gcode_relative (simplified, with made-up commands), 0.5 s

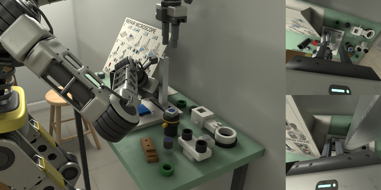R 481 -48 44, 66 28 -70, 40 -92 2, 13. L 505 -91 251, 0 0 -100, 8 -100 0, 40. Base. Camera 78 -847 484, 36 82 -44, 92 -40 -1

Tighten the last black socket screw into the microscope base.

T1 G91 G1 X0.2 Y-0.1 Z0.2 A0.2 B-0.2 C-2.7 S0.3
